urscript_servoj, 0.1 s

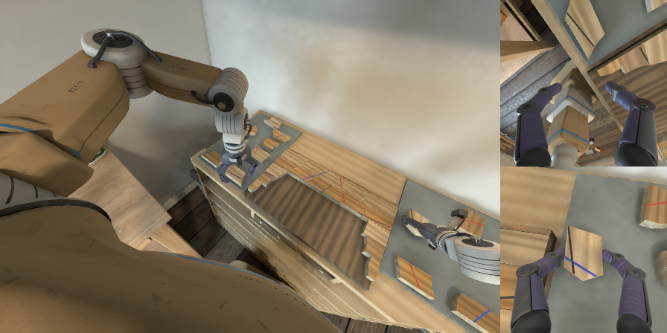R joints 82 52 -126 97 -13 -41 -145, 512 -390 45, 68 -10 -73, -15 -99 0, 51, tips 0 -34 146, 0 34 146. L joints 98 29 -106 106 -76 3 -59, 374 217 127, 1 0 -100, 71 -71 1, 69, tips 0 43 146, 0 -43 147. Torso joints 599. Base. Camera 86 32 603, 57 27 -78, 43 -90 0
servoj([1.4391, 0.9125, -2.2029, 1.6993, -0.2355, -0.7130, -2.5220]) # right
rq_move(152) # right
set_thumb([0.000, -0.034, 0.146]) # right
set_index([0.000, 0.034, 0.146]) # right
servoj([1.7097, 0.5044, -1.8576, 1.8439, -1.3209, 0.0444, -1.0281]) # left
rq_move(116) # left
set_thumb([0.000, 0.043, 0.146]) # left
set_index([0.000, -0.043, 0.147]) # left
set_torso([0.599])
set_base([0.000, 0.000, 0.0000])

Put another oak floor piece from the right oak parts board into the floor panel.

servoj([1.4860, 0.9149, -2.1289, 1.7593, -0.4797, -0.7483, -2.3324]) # right
rq_move(181) # right
set_thumb([0.000, -0.015, 0.141]) # right
set_index([0.000, 0.006, 0.138]) # right
rq_move(117) # left
set_thumb([0.000, 0.043, 0.145]) # left
set_base([0.000, 0.000, -0.0004])
